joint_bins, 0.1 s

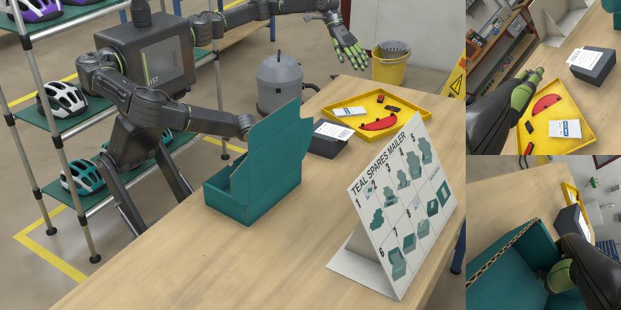R joints 89 10 -114 75 -67 27 123, 522 90 878, 34 5 -94, -20 98 -2, 3, tips 18 39 122, 20 57 123, 5 56 124, -12 54 121, -27 58 109. L joints 82 89 -71 88 102 -66 -20, 449 523 1061, 0 -1 -100, -96 29 0, 30, tips 56 -104 75, 27 -144 96, 4 -153 102, -17 -145 97, -40 -123 85. Torso joints 442. Base. Camera 1326 -872 1768, -61 57 -55, 72 69 -7

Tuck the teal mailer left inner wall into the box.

128 128 128 128 128 128 127 0 128 128 128 128 128 128 128 128 128 128 128 128 128 128 128 128 128 128 128 128 128 129 80 128 128 128 128 128 128 128 128 128 128 128 128 128 128 128 128 131 142 126
